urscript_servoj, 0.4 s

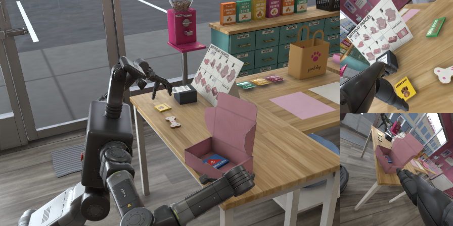R joints 88 82 -56 95 128 -80 -55, 466 -370 903, 6 16 -98, 34 92 18, 30, tips 55 104 74, 27 143 97, 5 153 102, -18 145 97, -40 123 85. L joints -20 62 73 103 70 -90 1, 341 632 858, 0 0 -100, -94 -33 0, 93, tips 15 9 124, 21 -98 127, 4 -102 125, -12 -103 122, -28 -99 105. Torso joints 130. Base. Camera 152 -1347 1738, 10 89 -45, 99 -14 -5
servoj([1.5335, 1.4230, -0.9743, 1.6502, 2.2290, -1.4025, -0.9532]) # right
rq_move(176) # right
set_thumb([0.055, 0.104, 0.074]) # right
set_index([0.027, 0.143, 0.097]) # right
set_middle([0.005, 0.153, 0.102]) # right
set_ring([-0.018, 0.145, 0.097]) # right
set_little([-0.040, 0.123, 0.085]) # right
servoj([-0.3412, 1.0831, 1.2668, 1.7972, 1.2220, -1.5766, 0.0251]) # left
rq_move(7) # left
set_thumb([0.015, 0.009, 0.124]) # left
set_index([0.021, -0.098, 0.127]) # left
set_middle([0.004, -0.102, 0.125]) # left
set_ring([-0.012, -0.103, 0.122]) # left
set_little([-0.028, -0.099, 0.105]) # left
set_torso([0.130])
set_base([0.000, 0.000, 0.0000])

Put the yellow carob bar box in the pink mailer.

set_middle([0.005, 0.154, 0.101]) # right
servoj([-0.3432, 0.9981, 1.1265, 1.7593, 1.1295, -1.4075, 0.0124]) # left
set_index([0.021, -0.101, 0.125]) # left
set_little([-0.028, -0.101, 0.104]) # left
set_base([0.000, 0.000, -0.0003])
